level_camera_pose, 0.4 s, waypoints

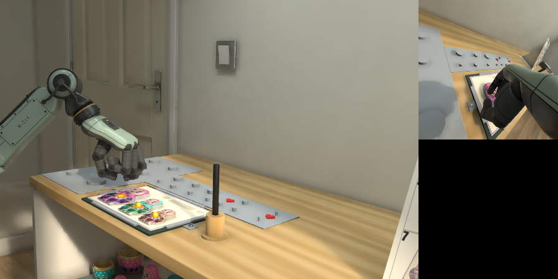R -209 304 1080, 0 100 -1, 99 0 -16, 5, tips 22 39 129, 24 74 131, 8 52 89, -13 49 80. Camera 1140, 0 18 98, 100 -3 0
R448576520500600499599500484005t500500500i500500500m500500500r500500500

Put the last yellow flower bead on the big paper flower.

R430576555500600500596500473005m500500499
